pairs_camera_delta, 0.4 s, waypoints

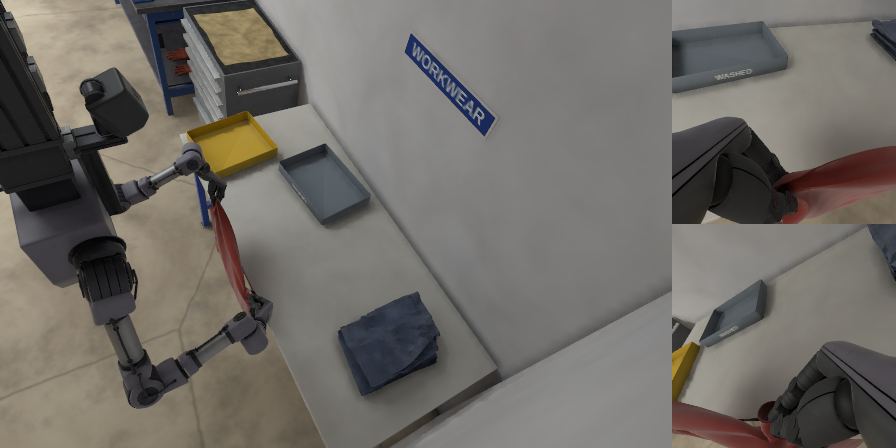R -301 263 1492, -65 -39 66, 73 -7 68, 0, tips 14 43 124, 21 50 126, 5 50 126, -11 47 122, -28 49 110. L -488 -84 1694, -16 95 28, -73 8 -68, 0, tips 14 -42 124, 21 -51 126, 5 -50 126, -11 -47 122, -28 -48 110. Base. Camera 2415, 16 -56 -81

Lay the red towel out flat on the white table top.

R: position x=-1 y=+5 z=+5 rotation rx=-1.6 ry=-1.2 rz=+0.0 thumb thumb_x=+7 thumb_y=+37 thumb_z=-21 index index_x=-2 index_y=-22 index_z=-11 middle middle_x=+0 middle_y=-12 middle_z=-7 ring ring_x=-1 ring_y=+1 ring_z=+0 little little_x=+0 little_y=+0 little_z=+0 | L: position x=+0 y=+4 z=+7 rotation rx=-1.2 ry=-1.3 rz=+0.7 thumb thumb_x=+6 thumb_y=-35 thumb_z=-19 index index_x=-2 index_y=+24 index_z=-11 middle middle_x=+0 middle_y=+12 middle_z=-7 ring ring_x=-1 ring_y=-1 ring_z=+0 little little_x=+0 little_y=-1 little_z=+0 | base forward=+0 left=+0 turn_left=+0.0
